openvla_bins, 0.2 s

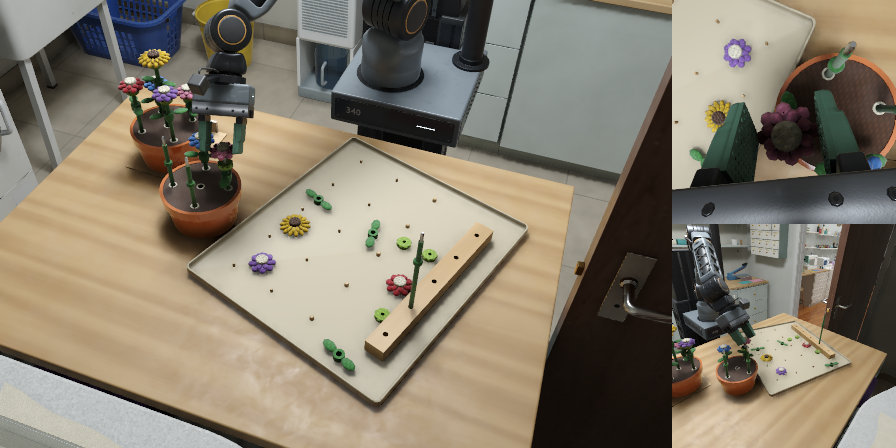R -195 -133 1137, -8 99 13, -100 -8 5, 45. Base. Camera 898, 2 -70 -71

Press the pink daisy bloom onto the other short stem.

128 129 129 128 128 128 91 128 128 128
